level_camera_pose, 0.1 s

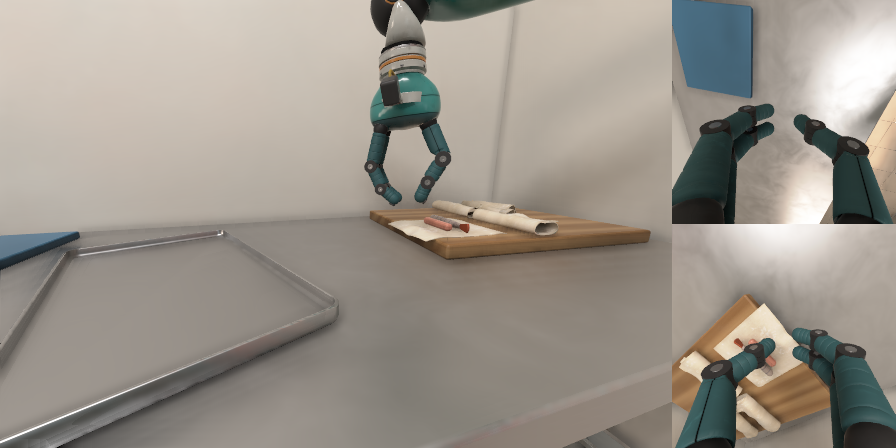R 99 33 370, 9 100 -4, -92 9 38, 18, tips 0 -18 146, 12 17 146, -12 17 147. L -456 -23 124, -6 99 16, 36 17 -92, 21, tips 0 20 145, 12 -19 146, -12 -19 146. Base. Head -18 12. Camera 959, 0 21 98, 100 0 0
R525508343509600496408509538018t500500500i500500500m500500500 L386494281494599516536517408021t500500500i500500500m500500500 B500500500 E500500

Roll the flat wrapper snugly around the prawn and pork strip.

R525510342514599496405515527018
